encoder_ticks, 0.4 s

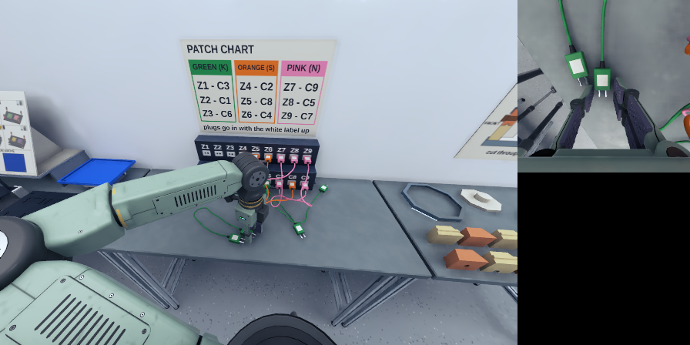R joints -95 107 82 135 72 84 -119, 528 138 871, 0 0 -100, 98 -19 0, 33. Torso joints 619. Base. Camera 238 26 1360, 75 23 -62, 30 -95 0
971,3260,2982,3581,2872,3003,689,33,619,0,0,2048

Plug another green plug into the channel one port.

955,3255,2987,3560,2878,3009,725,33,619,0,0,2048
